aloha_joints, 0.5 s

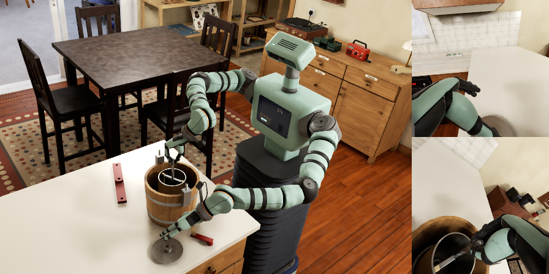R joints 107 21 -82 63 108 -115 138, 587 -2 249, 2 3 -100, 79 -61 0, 0, tips 13 31 104, 21 46 106, 5 39 104. L joints 65 43 -50 64 76 -48 76, 702 178 137, 20 -61 -77, -95 -31 0, 81, tips 13 10 103, 18 -89 104, 3 -89 105. Torso joints 323. Base. Camera 1201 908 1087, -53 -64 -55, -80 60 7
[1.139, 0.754, -0.871, 1.115, 1.323, -0.835, 1.330, 1.00, 0.013, 0.010, 0.103, 0.018, -0.089, 0.104, 0.003, -0.089, 0.105, 1.869, 0.374, -1.432, 1.094, 1.891, -2.010, 2.411, 0.00, 0.013, 0.031, 0.104, 0.021, 0.046, 0.106, 0.005, 0.039, 0.104, 0.323, 0.000, 0.000, 0.000]

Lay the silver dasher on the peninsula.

[1.146, 0.769, -0.866, 1.134, 1.334, -0.855, 1.342, 0.79, 0.013, -0.001, 0.105, 0.018, -0.072, 0.105, 0.003, -0.077, 0.105, 1.921, 0.378, -1.409, 1.048, 1.945, -2.057, 2.382, 0.00, 0.014, 0.042, 0.100, 0.018, 0.036, 0.102, 0.005, 0.038, 0.103, 0.323, 0.000, 0.000, 0.000]
